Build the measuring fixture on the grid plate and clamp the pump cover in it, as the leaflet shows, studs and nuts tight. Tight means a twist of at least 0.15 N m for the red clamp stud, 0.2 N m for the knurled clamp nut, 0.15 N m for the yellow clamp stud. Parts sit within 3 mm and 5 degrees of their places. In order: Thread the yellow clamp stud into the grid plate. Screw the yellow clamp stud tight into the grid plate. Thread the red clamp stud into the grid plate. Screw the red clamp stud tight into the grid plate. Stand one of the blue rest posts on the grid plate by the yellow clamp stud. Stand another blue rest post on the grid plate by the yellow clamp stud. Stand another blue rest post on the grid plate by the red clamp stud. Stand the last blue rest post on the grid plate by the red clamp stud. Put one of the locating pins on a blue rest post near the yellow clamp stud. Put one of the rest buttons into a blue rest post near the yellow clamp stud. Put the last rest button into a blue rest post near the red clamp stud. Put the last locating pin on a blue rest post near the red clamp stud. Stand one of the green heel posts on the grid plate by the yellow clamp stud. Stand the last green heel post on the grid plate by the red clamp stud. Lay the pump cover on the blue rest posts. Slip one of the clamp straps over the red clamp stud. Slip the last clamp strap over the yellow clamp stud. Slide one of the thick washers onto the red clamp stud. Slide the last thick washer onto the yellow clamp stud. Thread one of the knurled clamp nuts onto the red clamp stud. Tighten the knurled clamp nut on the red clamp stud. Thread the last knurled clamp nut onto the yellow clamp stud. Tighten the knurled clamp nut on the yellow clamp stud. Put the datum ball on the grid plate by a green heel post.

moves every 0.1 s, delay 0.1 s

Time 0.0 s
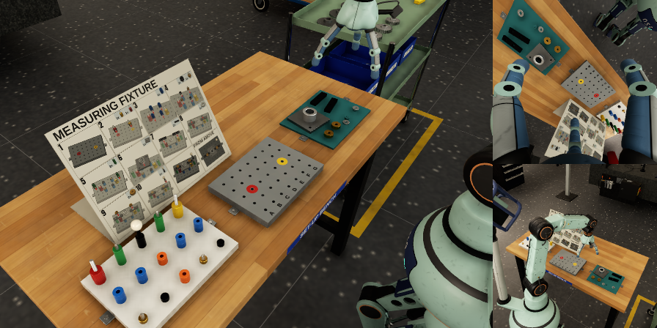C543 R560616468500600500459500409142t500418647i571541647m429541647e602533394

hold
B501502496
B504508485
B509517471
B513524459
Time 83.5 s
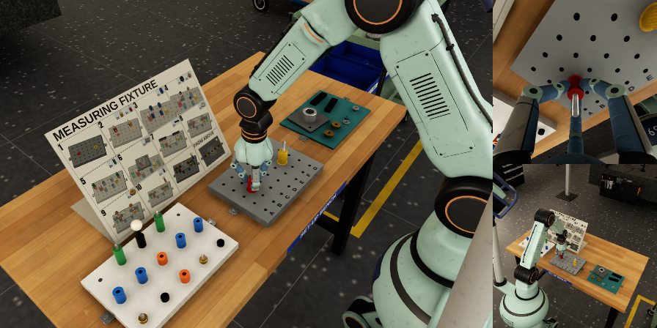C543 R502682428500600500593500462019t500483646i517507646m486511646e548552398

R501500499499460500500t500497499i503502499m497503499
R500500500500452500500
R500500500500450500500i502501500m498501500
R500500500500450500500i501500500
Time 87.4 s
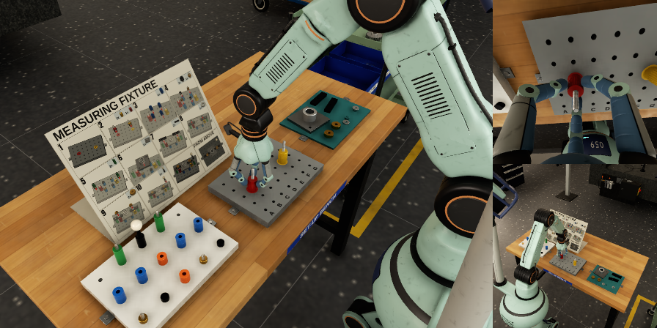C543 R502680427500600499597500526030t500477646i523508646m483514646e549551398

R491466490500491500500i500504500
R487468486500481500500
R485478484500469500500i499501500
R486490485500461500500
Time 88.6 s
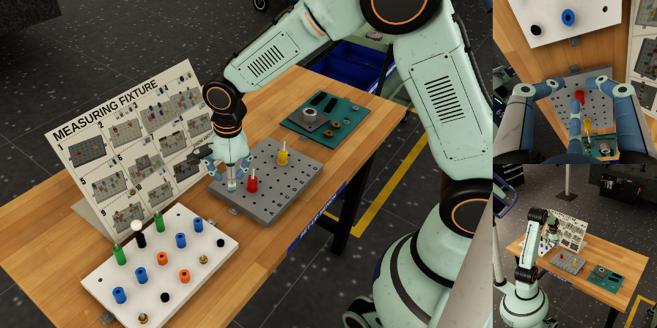C543 R487666412501600500472500596038t500473646i524514646m477514646e549547388

R489502489500456501500
R489502488500456501500
R490503489500457500500
R489504489500457500500
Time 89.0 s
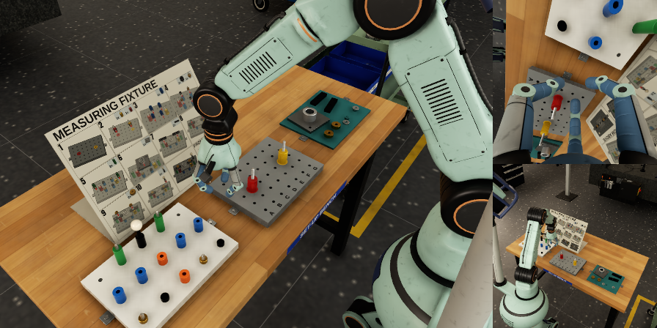C543 R482667407500600501419500558038t500473646i524514646m477514646e546549386

R488505488499457500500
R488506488499457500500
R486508486500456500500
R484513484500461500500
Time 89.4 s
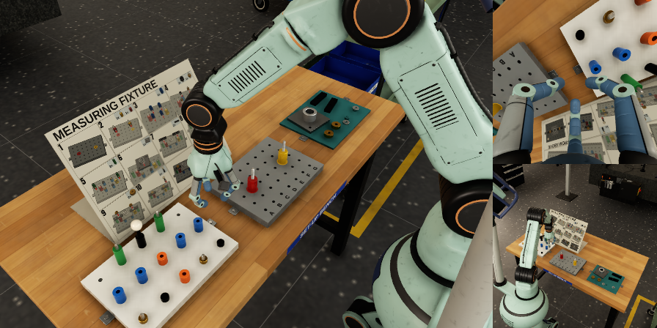C543 R477669403500600500400500505038t500473646i524514646m477514646e543551385

R482523482500470500500
R484528484500482500500
R489529490500492500500
R496524496
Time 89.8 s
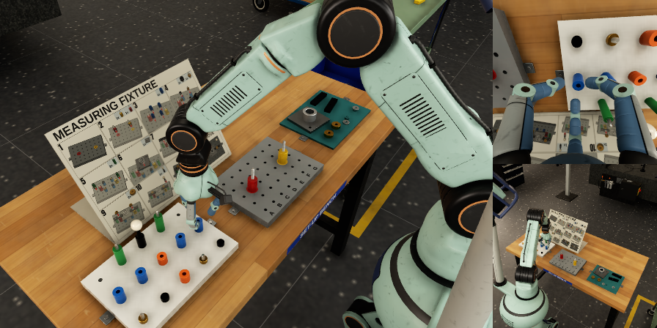C543 R470679396501600500406501467038t500473646i524514646m477514646e534557384

R499513499
R500505499
hold
hold
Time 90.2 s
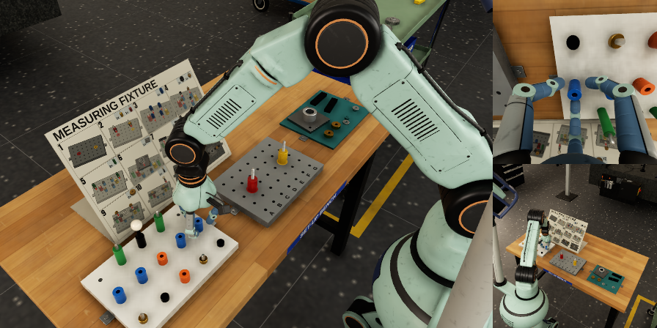C543 R470684395501600500406501467038t500473646i524514646m477514646e531561384

hold
R500500501t500504500i496498500m503498500
R500501501500500501500
Rt500504500
Rt500504500i496498500m503498500
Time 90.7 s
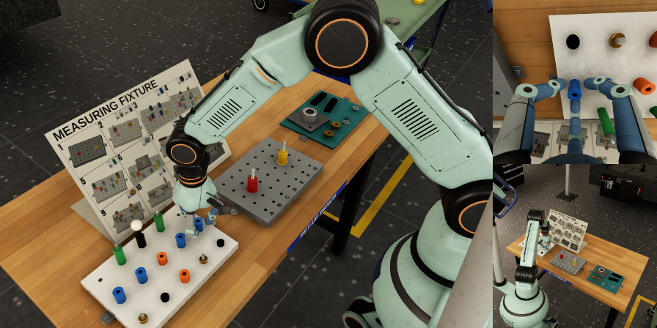C543 R469684395500600500406500467031t500477646i520512646m480513646e531561384

Rt500504500m503498500
Rt500504500i496498500
Rt500504500i496498500m503498500
Rt500504500i496498500m503498500
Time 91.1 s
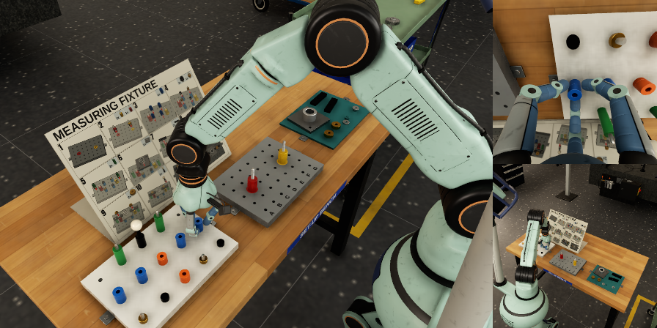C543 R470684395500600500406500467023t500481646i517510646m482511646e531561384

Rt500504500i496498500
Rt500499500i501500500m503498500
Rt500502499i497498498m503498499
R500499500t500506497i492495496m507496496
R501496500
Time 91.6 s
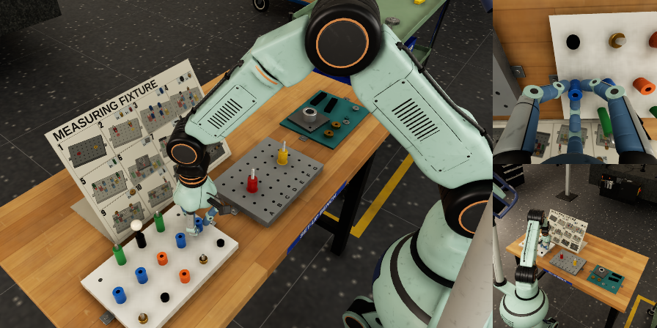C543 R470684395500600500406500467020t500483647i516509647m484510647e531561384

R501492500i493496497m506496497
R500486500
R500481501
R505475506
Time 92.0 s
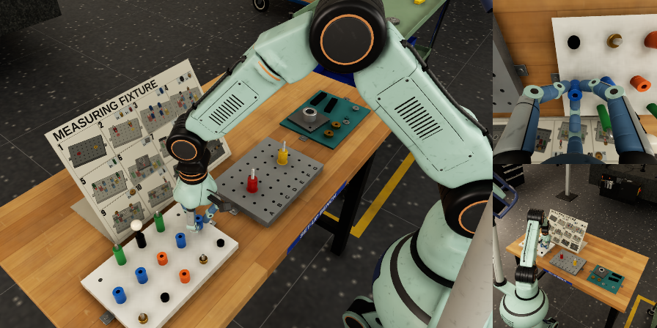C543 R470680395500600500406500467018t500484646i514508646m485509646e533558383

R511471514
R519476527500497500500
R526483537500493499500
R529490542500490499500
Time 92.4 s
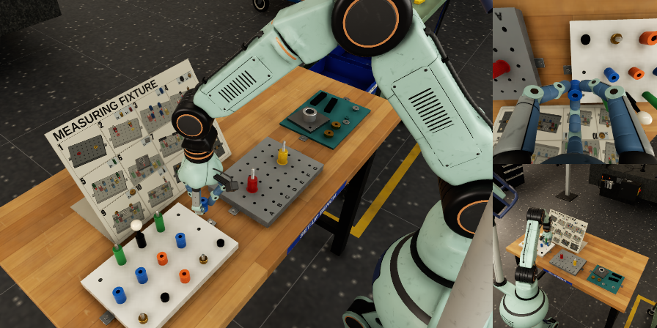C543 R474670402499600500406499465018t500484646i514508646m485509646e540552385

R529494542500488500500t500506497i492496496
R529496543500487500500t500507497i491496496m508495496
R530497544500487499500i490495495m509494495
R530498543501487499500t500507497
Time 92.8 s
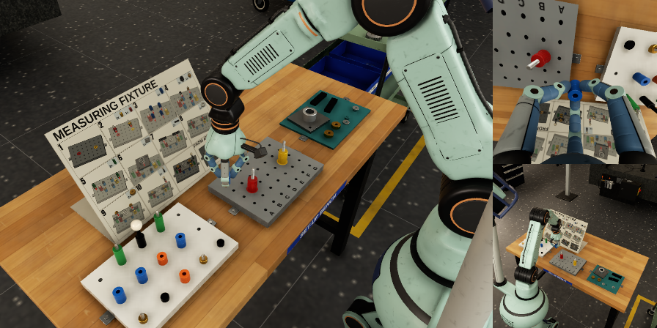C543 R489667422499600499415499447017t500484646i514508646m485509646e550548393

R530500542501487500500
R531503543501488500500
R530506542501490499500
R527513539500493499500
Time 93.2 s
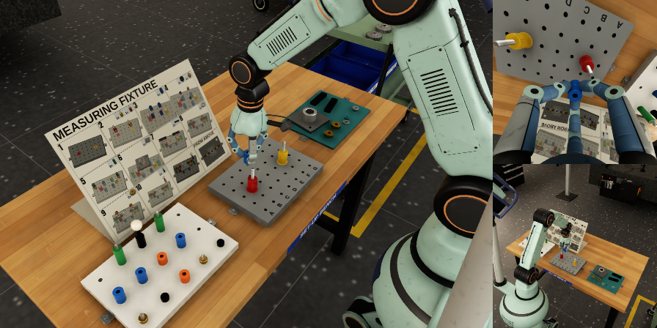C543 R503667441499600500426499433017t500484646i514508646m485509646e555548400

R525521536500496499500
R516525524501498500500
R508525512
R503517504
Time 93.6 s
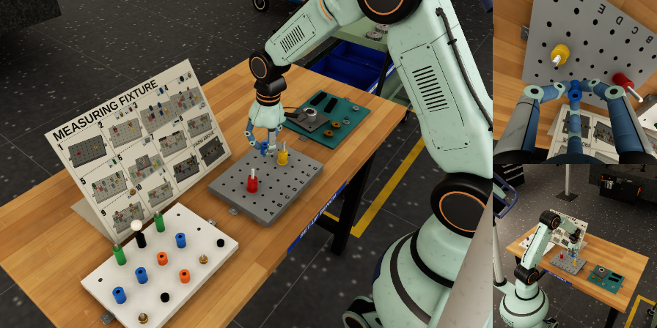C543 R512676453500600499430499428017t500484646i514508646m485509646e554553408

R500507500
R499502499t500505498i494497497m506497497
R500501499
R500501500
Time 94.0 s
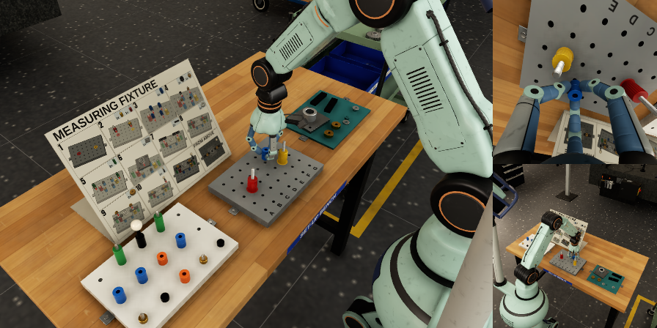C543 R512679454500600500430500429017t500484646i514508646m485509646e553554409

hold
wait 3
R500500501
R501501501
R501503500
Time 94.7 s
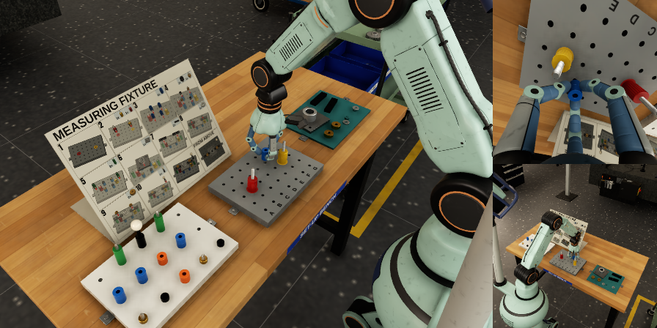C543 R512680454500600500430500429017t500484646i514508646m485509646e553555409

R500505500
R499505500
R499505500
R500505500
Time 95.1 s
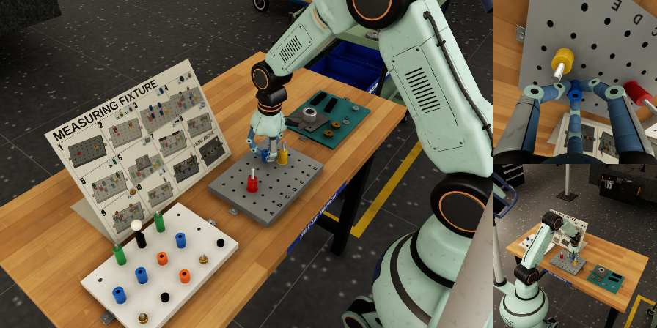C543 R512682454500600500430500429017t500484646i514508646m485509646e552555410

R500504500
R500504500
R500505500
R500505500
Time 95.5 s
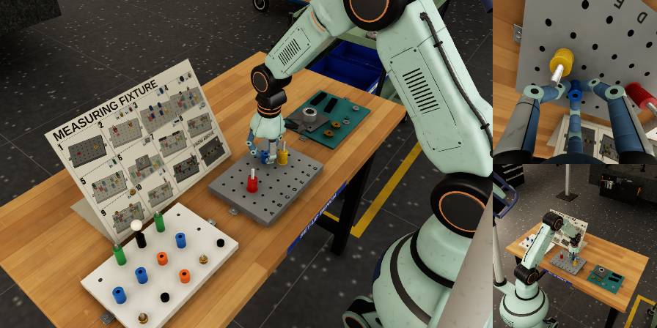C543 R512684454500600500430500429017t500484646i514508646m485509646e552556411

R500504500
Ri492497497m507496497
Rt500506497i491496496m508495496
Rt500507497i490495495m509494496
hold
Rt500503499i495498498m505497498
R500502500t500499500i500500501m500501500
R500501500t500498500i502501500m498501500
R500500500t500496500i504502500m496502500
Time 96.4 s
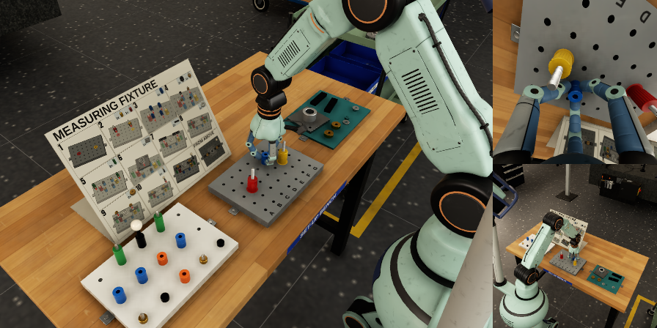C543 R512684454500600500430500429019t500484646i515509646m484510645e551557411

R499493499t500492500i506504499m493504500
R499483499t500492501i506504501m494504501
R495473493m497502501
R488465482m499500501
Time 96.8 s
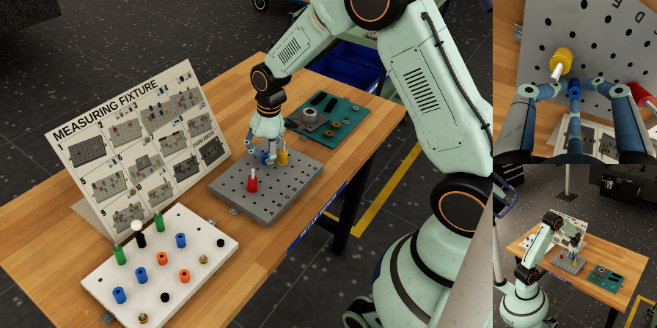C543 R512680454500600500430500429033t500476646i521512646m478513646e553553408

R480466472i501500500
R474473464500501500500
R472484461499502500500
R470491458499502500500
